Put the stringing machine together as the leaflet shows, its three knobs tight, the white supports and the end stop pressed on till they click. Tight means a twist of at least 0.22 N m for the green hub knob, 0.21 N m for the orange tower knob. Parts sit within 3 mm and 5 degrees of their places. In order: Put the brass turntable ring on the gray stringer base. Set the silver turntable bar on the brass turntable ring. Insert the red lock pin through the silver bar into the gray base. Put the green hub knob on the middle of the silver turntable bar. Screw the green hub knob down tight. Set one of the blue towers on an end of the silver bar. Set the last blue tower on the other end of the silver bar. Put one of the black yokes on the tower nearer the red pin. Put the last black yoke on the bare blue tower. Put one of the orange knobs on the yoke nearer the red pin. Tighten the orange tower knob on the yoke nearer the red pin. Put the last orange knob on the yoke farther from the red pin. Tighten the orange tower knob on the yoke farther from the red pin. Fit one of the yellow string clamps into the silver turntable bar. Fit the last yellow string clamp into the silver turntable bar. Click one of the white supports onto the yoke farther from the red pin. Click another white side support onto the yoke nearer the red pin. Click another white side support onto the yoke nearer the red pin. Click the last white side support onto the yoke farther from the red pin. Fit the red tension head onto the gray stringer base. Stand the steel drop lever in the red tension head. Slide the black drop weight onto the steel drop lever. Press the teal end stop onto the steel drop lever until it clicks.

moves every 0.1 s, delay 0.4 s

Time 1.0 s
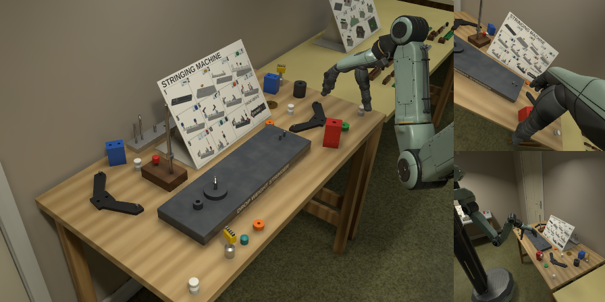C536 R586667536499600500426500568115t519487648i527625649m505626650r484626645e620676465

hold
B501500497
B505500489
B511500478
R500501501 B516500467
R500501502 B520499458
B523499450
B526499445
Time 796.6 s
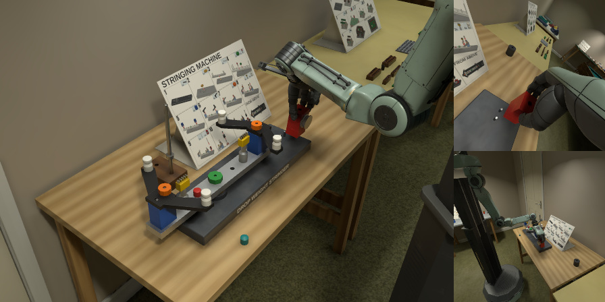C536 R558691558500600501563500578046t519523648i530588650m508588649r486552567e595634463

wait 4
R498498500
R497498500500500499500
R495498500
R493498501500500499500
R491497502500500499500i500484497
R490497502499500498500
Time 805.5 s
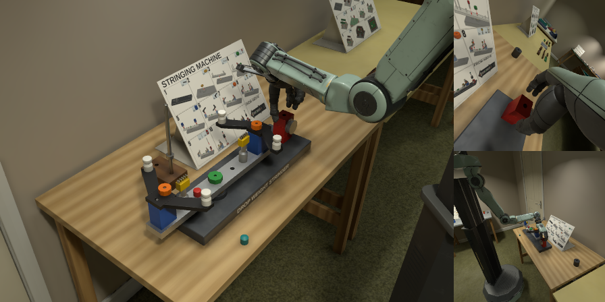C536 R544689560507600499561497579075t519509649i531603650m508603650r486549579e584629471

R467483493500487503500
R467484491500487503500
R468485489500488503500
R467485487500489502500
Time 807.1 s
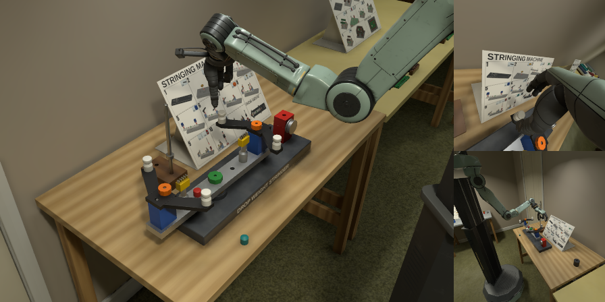C536 R490663535501600501502499600075t519509649i531603650m508603650r486549579e569625465

R469489480499489501500
R470490481499489501500
R472492482499488501500
R477492485500489501500
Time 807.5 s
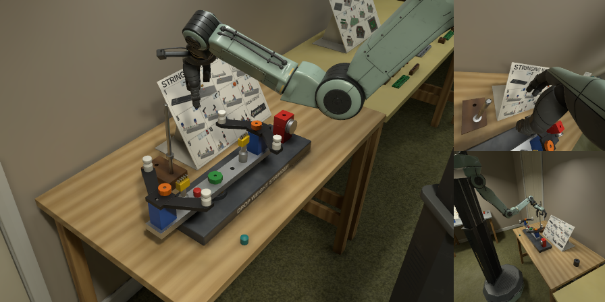C536 R476658526501600501486499599075t519509649i531603650m508603650r486549579e562622464

R483493488500492501500
R489495492499495501500
R494497496499497501500
hold
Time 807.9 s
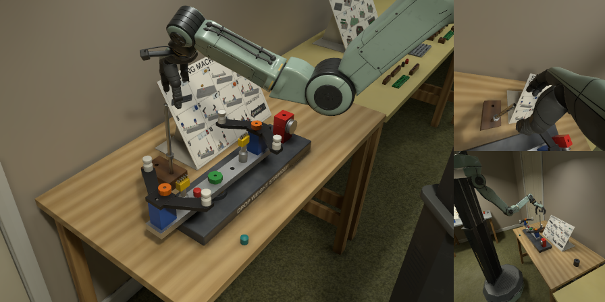C536 R462654517501600501467499594075t519509649i531603650m508603650r486549579e555618462

R499500500500499500500
hold
hold
R501500500
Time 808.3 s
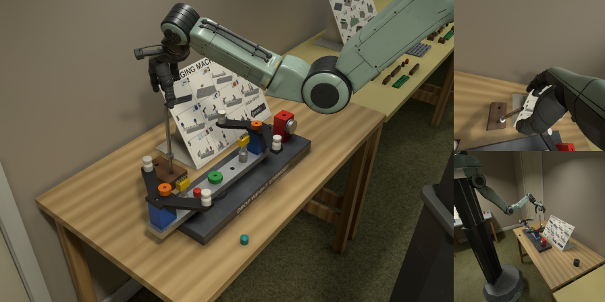C536 R458652515500600500462500592075t519509649i531603650m508603650r486549579e553617462

Rt500498501i498503501m500494498
Rt500491501i495511501m498474488
Rt500484500i493517500m498458467
Rt500482498i493515498m500460454
Ri495509498m499479458
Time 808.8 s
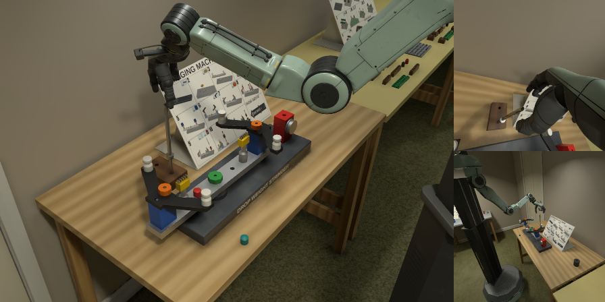C536 R458652515500600500461500592075t519509649i531603650m508603650r486549579e553617462

Rm501492475
Ri497503499
Ri498501499m500499496
Rt500502501
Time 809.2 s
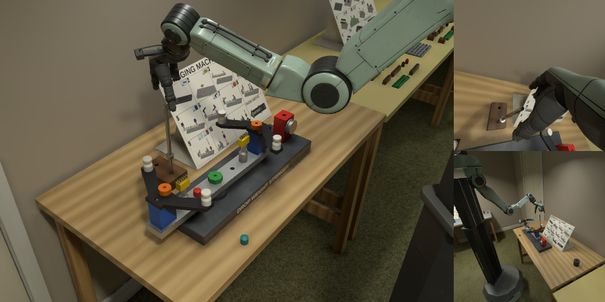C536 R458652515500600500461500592079t519490648i524620650m506556607r486549579e553617462

Rt500508501i499498500
R500501500t500511501i499498500
R500502500t500511501i499496500
R500504500i500495499
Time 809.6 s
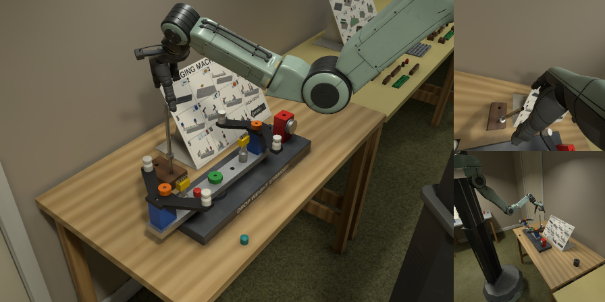C536 R458652515500600500461500592080t519488648i520621650m507552590r486549579e553617462

R501507500t500504498i500496498
R501509500t500503498
R501509500t500506499i500496499
R501509500t500509500i500493500
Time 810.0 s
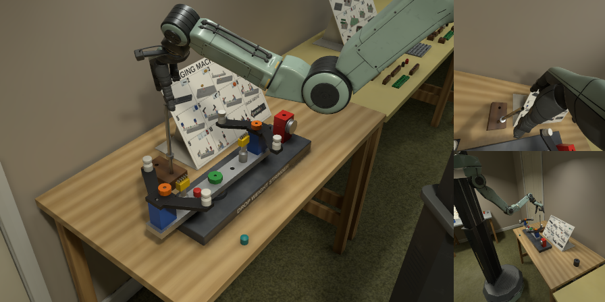C536 R458653515500600500461500592062t519500651i519612652m507552589r486549579e553617462

R500510500t500510500i500491500
R500510500t500511500i500490500
R500510500t500511500i500490500
R500510501t500510500i500489500
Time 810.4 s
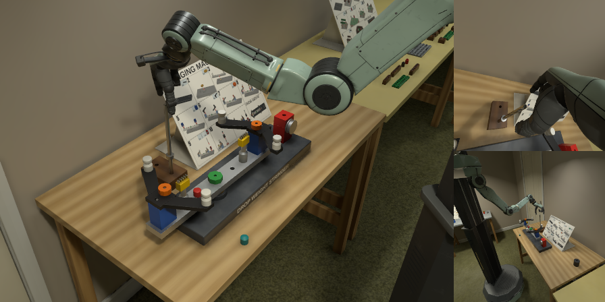C536 R459657515500600500461500592052t519508649i519605650m507552589r486549579e555618462

R500510501t500509500i500489500
R501510500t500509500i500490500
R501507500t500502500i500496500
R500506500t501513497i502486497m500501497r500500497
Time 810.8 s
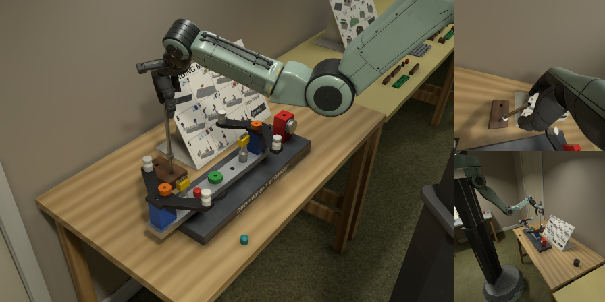C536 R459661515500600500461500592034t519520649i519594650m507552589r486549579e555619461

R500505500t501500500i500498500m500501500r500499500
R501503500t500499500
Rt501508499i501492499m501500500r500500499
R500500500t500499500i500501500m500500501r500500501
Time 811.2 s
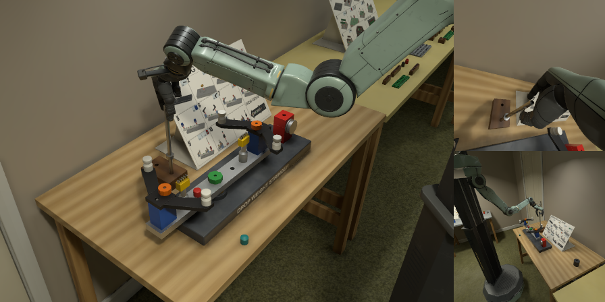C536 R459665515500600500461500592020t519528649i520584650m507552589r486549579e556619461

Rt500504500i500496499m500500501r500501500
Rt499495501i499506501r500500502
Ri499503501r500500501
Rt500500501i500500501
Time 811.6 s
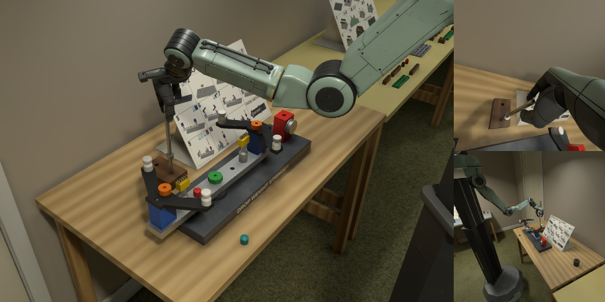C536 R459666515500600500461500592009t520536647i521576649m508552588r486548578e556619461

Rt500504500i501496500
Rt500505500i501495500
Rt499505500i500495500
Ri500495500
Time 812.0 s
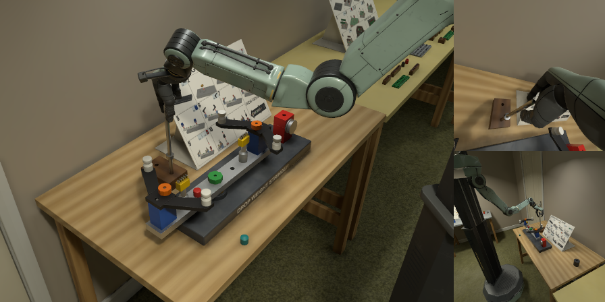C536 R459666515500600500461500592016t520532648i520581650m508553589r486548580e556619461

Rt500504500i500495500
Rt500504500i500495500
Rt500504500i500495500
Rt500504500i501495500
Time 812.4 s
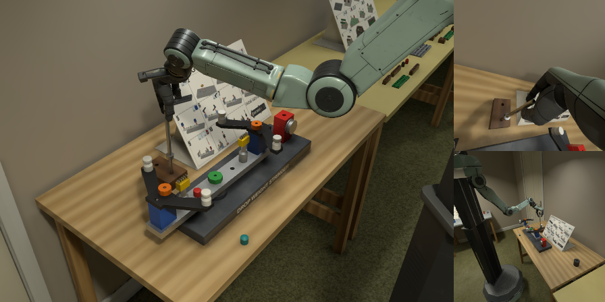C536 R459666515500600500461500592007t519537649i521575650m508553589r486548580e556619461

Rt501505498i501494498
Rt502515495i503485494m500500497r500500497
Rt503525490i505476489m500500496r500500496
Rt503527489i505475488m500500496
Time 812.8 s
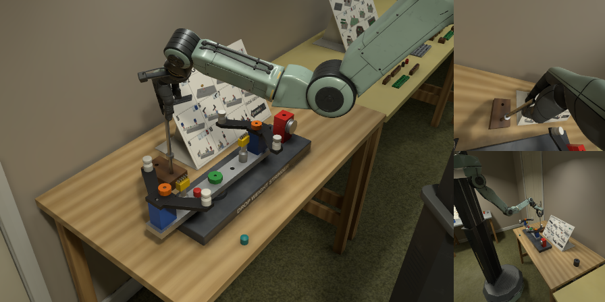C536 R459666515500600500461500592000t519541649i522569651m508553589r486548580e556619461

Ri505475489m500500496r500500497
Rm500500496r500500497
Rm500500496r500500497
Rm500500496r500501497
Rm500500496r500501497
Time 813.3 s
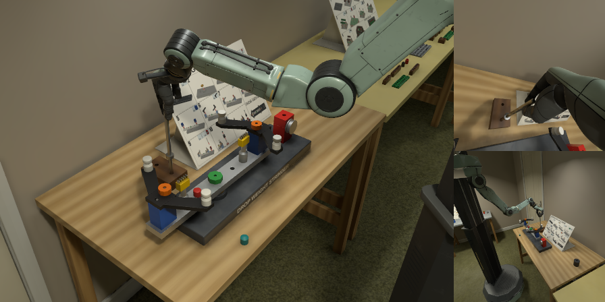C536 R459666515500600500461500592000t519543648i522567650m508553585r486548576e556619461

hold
Rm500501497r500501497
hold
hold
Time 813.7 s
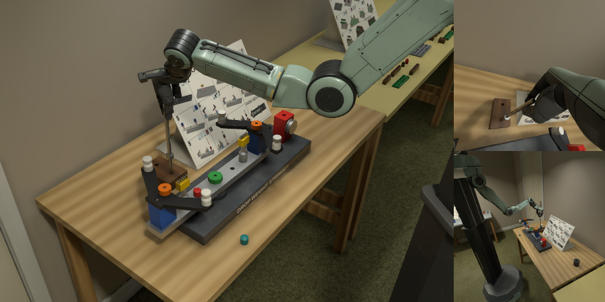C536 R459666515500600500461500592000t519543648i522567650m508553580r486549572e556619461

Rr500502499
hold
hold
hold
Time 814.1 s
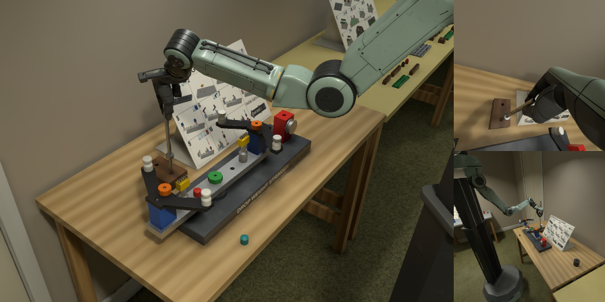C536 R459666515500600500461500592000t519543648i522567650m508554576r486550569e556619461

R501497500
R501495500
R500493500
R500492499
R500490499
R500488500
R500487501
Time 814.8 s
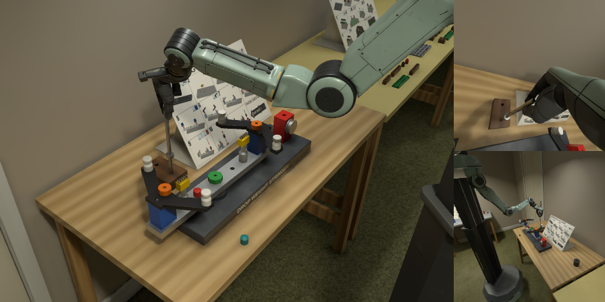C536 R459666515500600500461500592000t519543648i522567650m508554576r486552568e556619461

R501488501499500500500
R500488500
R500488500
R500489500
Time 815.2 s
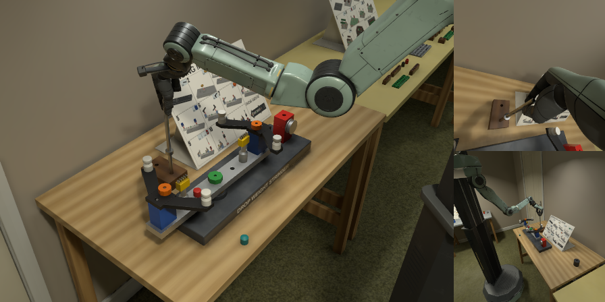C536 R459662515500600500461500592000t519543648i522567650m508554576r486552568e556619461

R500488500
R501488500
R501491500
R500493500
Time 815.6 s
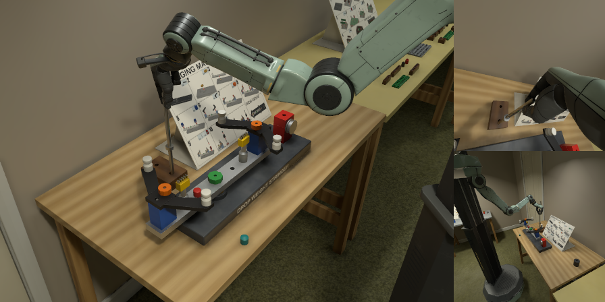C536 R459657515500600499461500592000t519544648i522568650m508554576r486552568e555618462

R500494500
R500496500
hold
hold
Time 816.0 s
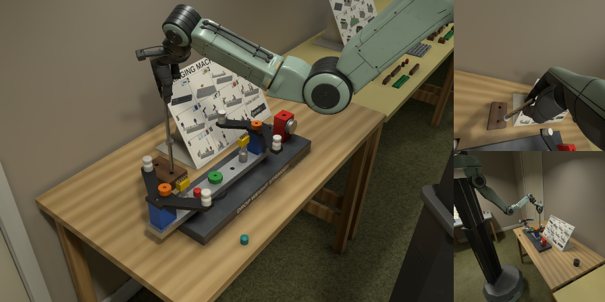C536 R459653515499600500461500592000t519544648i522568650m508554576r486552568e554618462

R502497501
R504494502
R506491504501500500500
R507488506
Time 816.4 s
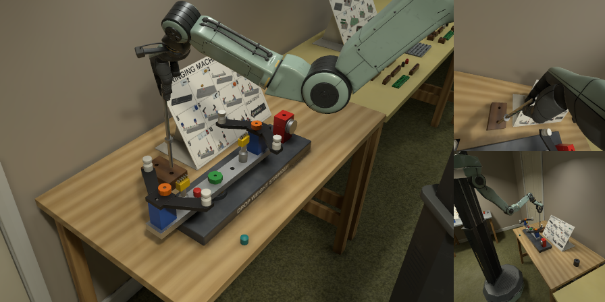C536 R459651515500600500461500592000t519544648i522568650m508554576r486552568e554617462

R510483508501500501500t505525490i505474488
R512479510501500501500
R513478512502500501500
R514479513
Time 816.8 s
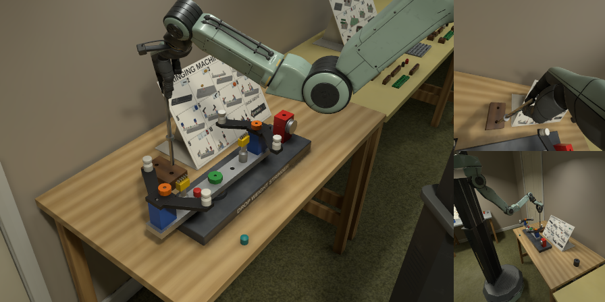C536 R460650516500600500461500592000t519544648i522568650m508554576r486552568e554618462

R515482514501500500500
R516484515501500500500
R517487516
R518490517
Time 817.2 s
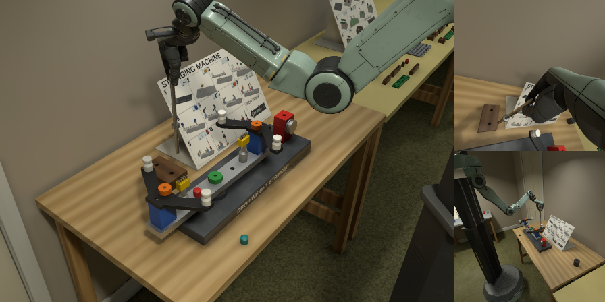C536 R466640521498600503461497592000t520543648i522567650m508554576r486552568e556619465

R518492518
R518494519
R518494520501500500500
R519495521
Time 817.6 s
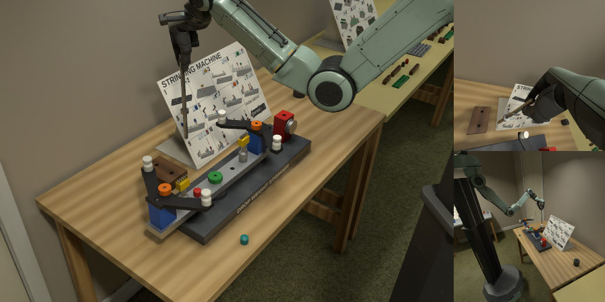C536 R473634528497600504461496592000t520543648i522567650m508554576r486552568e559619468

R520495521
R520495519
R519495519
R519495519
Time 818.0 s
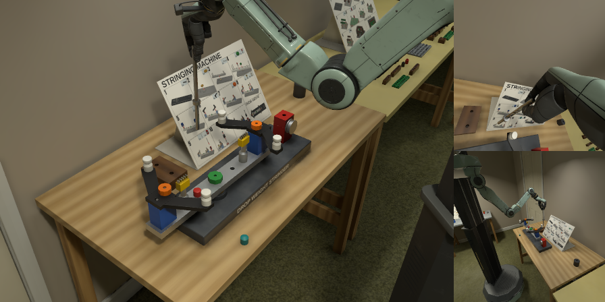C536 R479632535498600504461495592000t520543648i522567650m508554576r486552568e562620471

R519495518
R521496516
R523497514
R524498512
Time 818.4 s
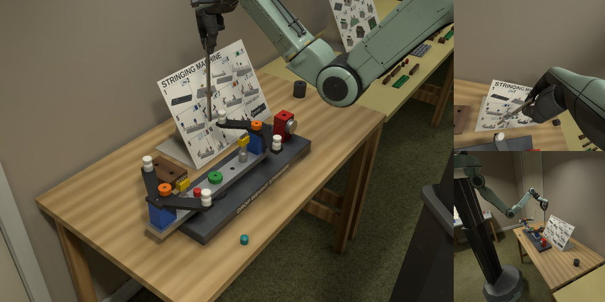C536 R488630544497600504461495592000t520543648i522567650m508554576r486552568e565621474

R525498510
R526497508
R527499506
R528500504
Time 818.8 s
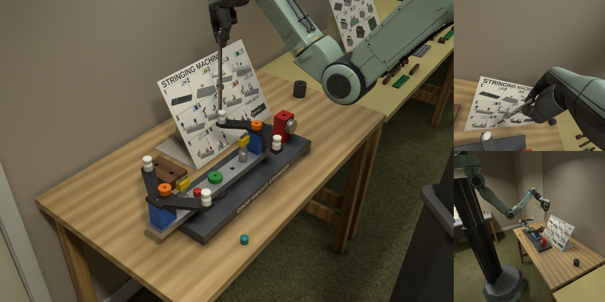C536 R497629552497600504461495592000t520543648i522567650m508554576r486552568e569621477

R529500503
R529500503
R528500504
R527500504
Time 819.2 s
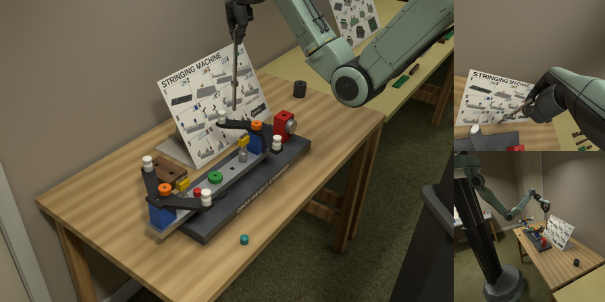C536 R508629556497600505461495592000t520543648i522567650m508554576r486552568e575624478

R527499503
R528500503
R529501503
R528502502
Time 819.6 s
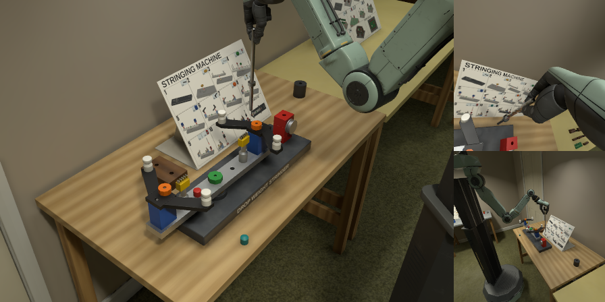C536 R521629557497600505461495592000t520543648i522567650m508554576r486552568e582627477

R527503502
R525503502
R521504501
R517503501
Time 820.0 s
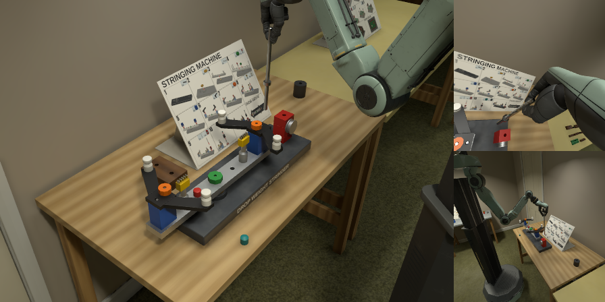C536 R533629559497600505461495592000t520543648i522567650m508554576r486552568e588629476

R511502501
R507501501
hold
hold
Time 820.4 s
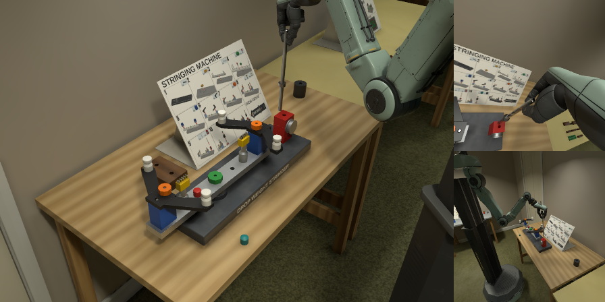C536 R544631560497600505461495592000t520544648i522567650m508554576r486552568e594631473

hold
hold
R500500499
R499501499
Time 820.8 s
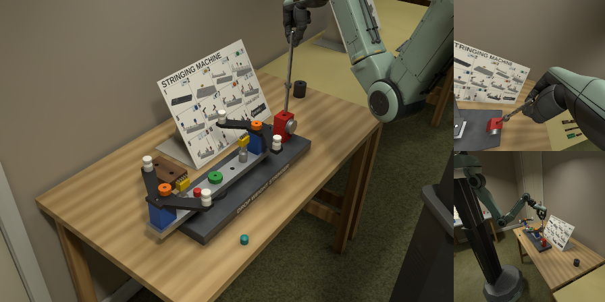C536 R547632560497600504461495592000t520544648i522567650m508554576r486552568e595631472

R499501500
hold
R500500500
R499501500
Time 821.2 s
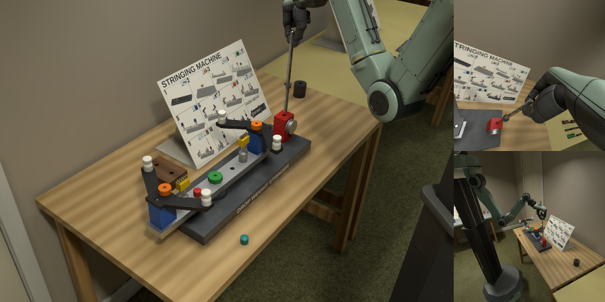C536 R547632560498600504461495592000t520543648i522567650m508554576r486552568e595631472

R499502500
hold
R500500500
hold
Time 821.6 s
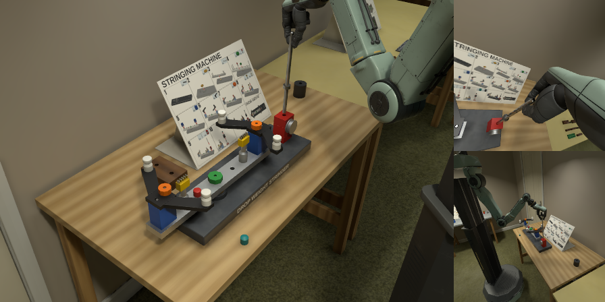C536 R547633560498600504461495592000t520544648i522567650m508554576r486552568e595631472

hold
R500499499
hold
hold
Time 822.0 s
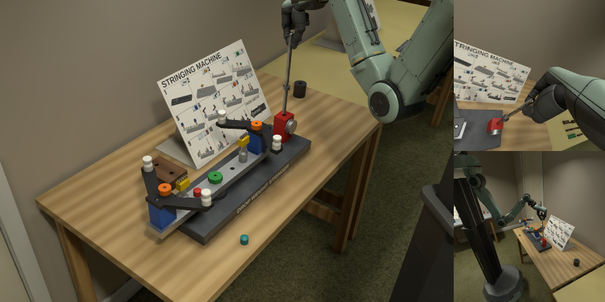C536 R547634560498600504461495592000t520544648i522567650m508554576r486552568e595631472

R500499500
hold
hold
R499499500
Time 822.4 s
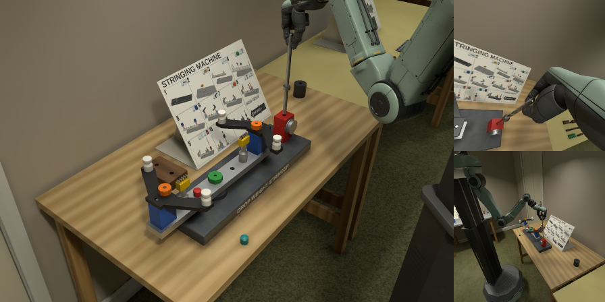C536 R547634560498600504461495592000t520544648i522567650m508554576r486552568e595631472

hold
hold
R500500500
R501501500
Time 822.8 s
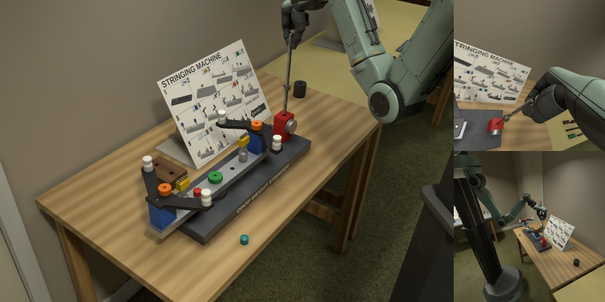C536 R546634560498600504461495592000t520544648i522567650m508554576r486552568e595631472

R501501500
R500501499
R500501499
R500501499
